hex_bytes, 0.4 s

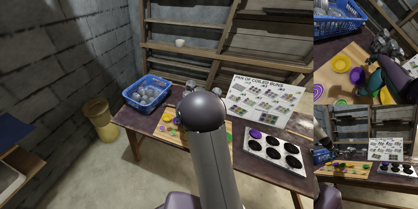R 152 659 543, 0 100 0, 30 0 96, 91, tips 15 -6 124, 24 100 125, 6 100 125, -10 40 66, -21 39 60. Camera 743, 0 71 71, 100 0 0

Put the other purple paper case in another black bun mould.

81080E8207E97FA7FF0E6800800800800800800800800800800800800800800800
